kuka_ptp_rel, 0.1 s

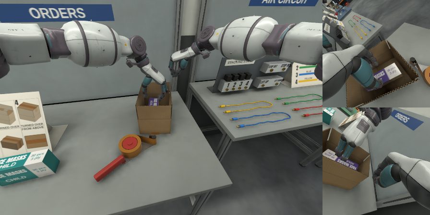R joints 135 29 -112 62 -35 48 113, 961 -88 258, 21 13 -97, 22 96 18, 0, tips 21 55 152, 30 66 154, 6 61 153. L joints 136 28 -112 78 -52 61 127, 817 43 194, 1 17 -98, 1 98 17, 54, tips 22 -20 153, 30 -95 155, 6 -94 155. Torso joints 382. Base. Head 0 38. Camera 239 -1 565, 79 0 -62, 0 -100 0

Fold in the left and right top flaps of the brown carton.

R: PTP_REL {A1 -0.09, A2 -0.68, A3 0.08, A4 -0.64, A5 0.03, A6 0.06, A7 0.16}
L: PTP_REL {A1 0.60, A2 0.66, A3 0.38, A4 1.04, A5 0.36, A6 0.20, A7 0.50}
L: GRIP(46.0)
L: SET_index({index_x 0.0, index_y 1.9, index_z 0.0})
L: SET_middle({middle_x 0.0, middle_y 1.5, middle_z 0.0})
